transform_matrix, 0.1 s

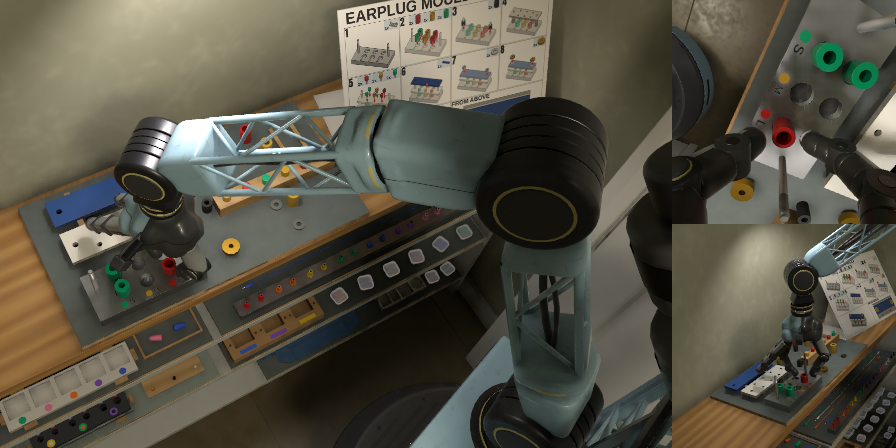R 636 215 71, 3 0 -100, 99 13 3, 31, tips 0 -28 176, 30 125 157, 0 26 178, -30 123 159. Camera 187 508 1108, 25 -44 -86, -74 -66 12
matrix: -0.132 0.991 0.029 0.636 0.991 0.132 0.004 0.215 0.001 0.030 -1.000 0.071; gripper: 0.031; thumb: 0.000 -0.028 0.176; index: 0.030 0.125 0.157; middle: 0.000 0.026 0.178; ring: -0.030 0.123 0.159

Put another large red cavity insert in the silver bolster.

matrix: -0.141 0.990 0.021 0.636 0.990 0.141 0.007 0.215 0.004 0.021 -1.000 0.096; middle: 0.000 0.025 0.178; ring: -0.030 0.126 0.157
